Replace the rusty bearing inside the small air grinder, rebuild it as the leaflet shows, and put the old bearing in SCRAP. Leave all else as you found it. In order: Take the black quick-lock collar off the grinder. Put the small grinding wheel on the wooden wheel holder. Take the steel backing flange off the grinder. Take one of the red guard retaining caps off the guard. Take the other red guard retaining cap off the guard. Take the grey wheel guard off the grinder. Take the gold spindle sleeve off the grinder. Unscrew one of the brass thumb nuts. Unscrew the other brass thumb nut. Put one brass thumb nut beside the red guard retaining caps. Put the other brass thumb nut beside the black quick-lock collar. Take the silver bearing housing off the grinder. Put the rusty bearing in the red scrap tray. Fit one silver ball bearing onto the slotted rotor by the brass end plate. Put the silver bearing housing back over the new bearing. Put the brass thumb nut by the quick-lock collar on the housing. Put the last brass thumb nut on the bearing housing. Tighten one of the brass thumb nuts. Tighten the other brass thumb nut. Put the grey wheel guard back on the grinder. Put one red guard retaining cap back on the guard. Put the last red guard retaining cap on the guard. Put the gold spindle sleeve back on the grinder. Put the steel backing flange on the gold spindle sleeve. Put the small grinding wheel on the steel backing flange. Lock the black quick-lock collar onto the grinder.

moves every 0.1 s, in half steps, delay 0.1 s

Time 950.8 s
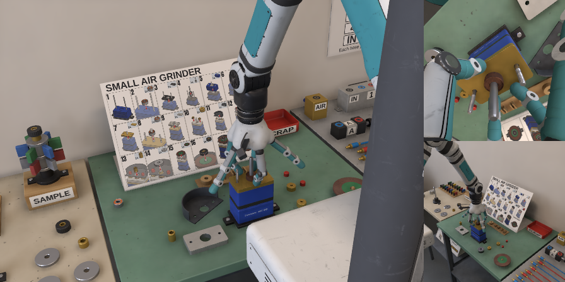C532 R513660471500600500465500594044t500470647i608465633m518524647r483524647l387464629e539513418

hold
Rt500504500m498497500r502497500
R502500499t500508500m496494500r504494500
Rt500510500m494492500r506492500
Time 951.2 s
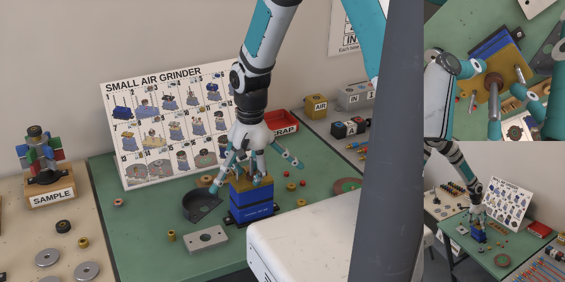C532 R513660471500600500465500594038t500473647i608465633m516522647r484522647l389464631e539513418

Rt500511500m493491500r506491500
Rt500504498m498497498r502497498
Rt500501500m499499500r501499500
Rt500503499m499498499r502497499
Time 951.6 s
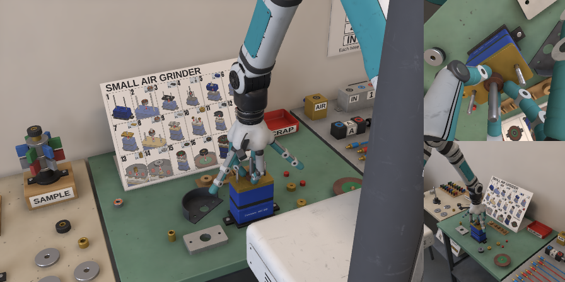C532 R513660471500600500465500594024t500480646i608465633m512516646r488517646l389464631e539513419

Rt500509496i503499498m495494497r505493497l501500500
Rt500515493i499500500m492489494r508489494l503501503
Rt500516491i496501503m492488493r509487492l506502505
Ri494502505l506502505
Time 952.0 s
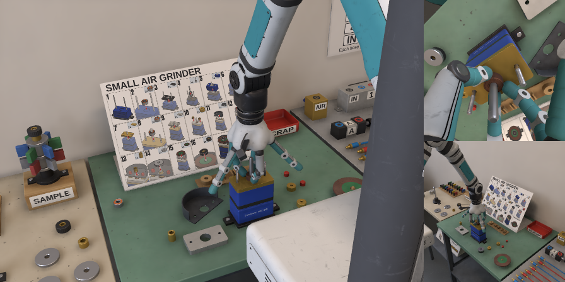C532 R513660471500600500465500594021t500482646i607465634m510514646r489516647l393465634e539513419

Rt500511495i494502505m495493496r506491495l506502505
R504494499i494502505l506502504
R504486499i494502504l504501503
R502476499i495502503
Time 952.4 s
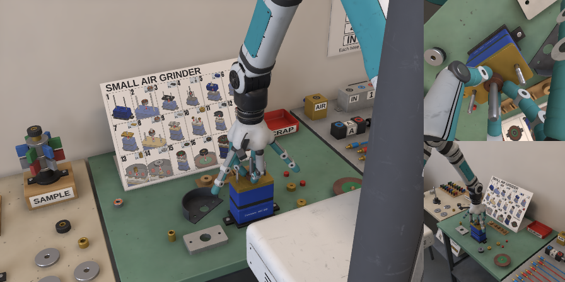C532 R513659471500600500465500594021t500482647i601467639m511514646r489516647l400468640e539513418

R502464499t500511494i498501501l503501502
R504452499i496501502l501500501
R504442499i495502503
R504444499l501500500
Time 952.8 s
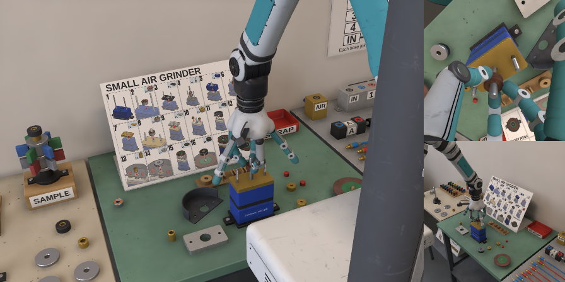C532 R513648471500600500465500594021t500482647i595469643m511514646r489516647l401468641e542508412

R504452499i496502502l501500500
R502468499
R502484499i498501501l503501502
Ri497501501l505502503
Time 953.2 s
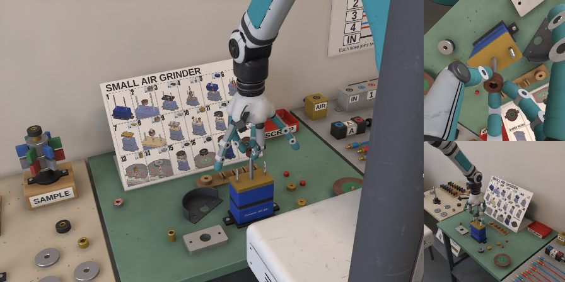C532 R513642471500600500465500594021t500482647i592471644m510514646r489516647l403468642e544505408

hold
hold
Ri499500500m494493496r506490494l500500499
Ri491503504l507502503
Rl509503504
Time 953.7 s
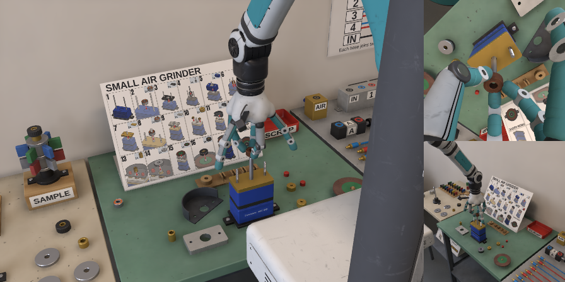C532 R513642471500600500465500594021t500482647i589472645m510515646r489516647l407470644e544505408

Ri491503503l509503504
Ri491503503l509503504
Ri491503503l509503503
Ri491503502l509503503
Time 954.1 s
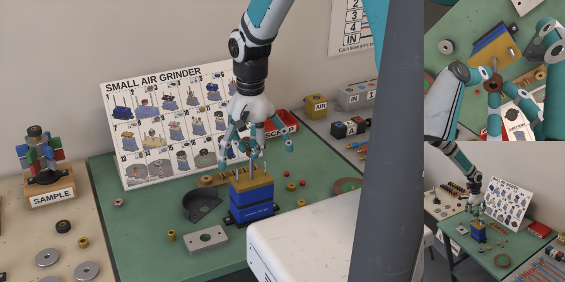C532 R513642471500600500465500594021t500482647i578475649m510515646r488516647l418473648e544505408

Ri491503502l509503503
Ri491503502l509503502
hold
hold
